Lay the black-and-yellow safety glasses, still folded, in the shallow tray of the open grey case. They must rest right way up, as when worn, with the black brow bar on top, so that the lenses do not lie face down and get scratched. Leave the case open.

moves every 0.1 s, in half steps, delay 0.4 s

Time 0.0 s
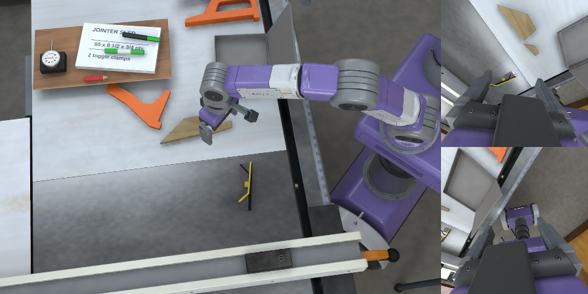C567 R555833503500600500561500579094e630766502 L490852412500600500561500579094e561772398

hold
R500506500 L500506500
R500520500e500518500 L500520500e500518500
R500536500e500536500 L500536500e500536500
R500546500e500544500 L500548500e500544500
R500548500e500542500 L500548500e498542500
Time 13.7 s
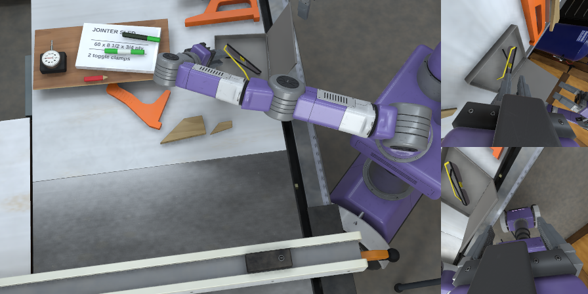C567 R555848503500600500561500579094e630781502 L491869474556564553542423547017e531841427

hold
hold
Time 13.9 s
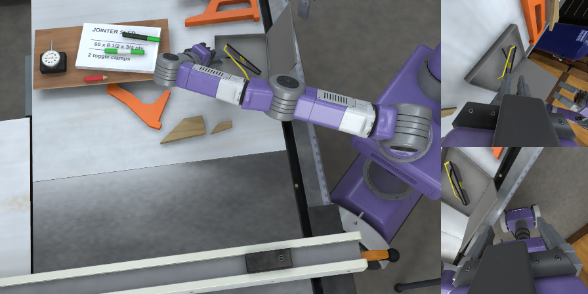C567 R555848503500600500561500579094e630781502 L491869474556563553542423547017e531841427

hold
hold
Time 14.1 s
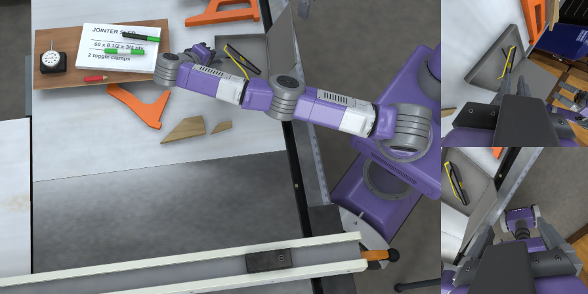C567 R555848503500600500561500579094e630781502 L491869474556563553542423547017e531841427

hold
hold
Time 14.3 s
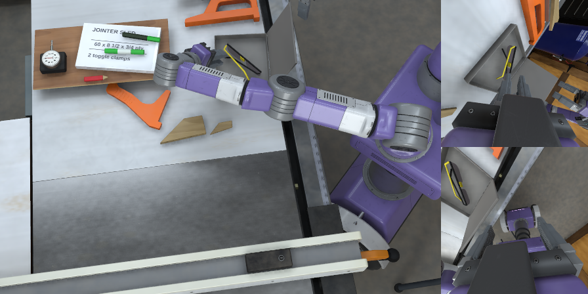C567 R555848503500600500561500579094e630781502 L491869474556563553542423547017e531841427

hold
hold
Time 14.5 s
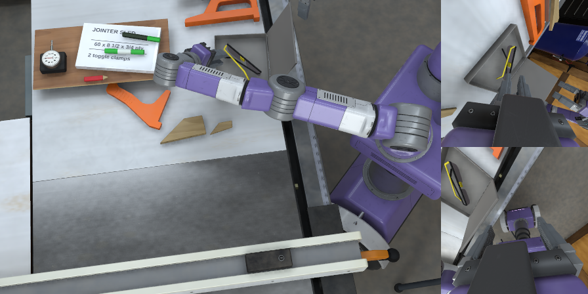C567 R555848503500600500561500579094e630781502 L491869474556563553542423547017e531841427

done
